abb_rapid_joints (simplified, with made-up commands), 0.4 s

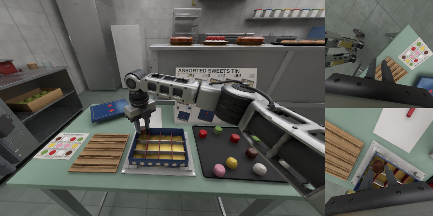R joints 90 1 -86 64 88 -93 26, 499 36 938, 0 0 -100, 60 -80 1, 32. L joints 97 79 -73 128 107 -108 -19, 308 310 1032, 0 0 -100, 94 34 0, 16. Torso joints 376. Base. Camera 129 -9 1270, 84 -9 -54, -10 -99 0
T_ROB_R: MoveAbsJ [89.9,1.5,-86.3,64.2,88.0,-93.4,25.8], v10, fine, tool0;
T_ROB_R: g_MoveTo 32.5;
T_ROB_L: MoveAbsJ [97.3,79.4,-72.7,127.7,106.6,-108.0,-18.6], v10, fine, tool0;
T_ROB_L: g_MoveTo 15.9;
Set_torso [376.2];
Set_base [0.0,0.0,0.0];

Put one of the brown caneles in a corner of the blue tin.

T_ROB_R: MoveAbsJ [89.6,1.8,-87.4,64.6,88.3,-92.2,25.8], v30, fine, tool0;
T_ROB_R: g_MoveTo 41.2;
T_ROB_L: MoveAbsJ [97.5,79.3,-72.6,127.6,106.8,-108.2,-18.6], v10, fine, tool0;
Set_torso [374.7];
Set_base [-0.1,-0.1,0.0];
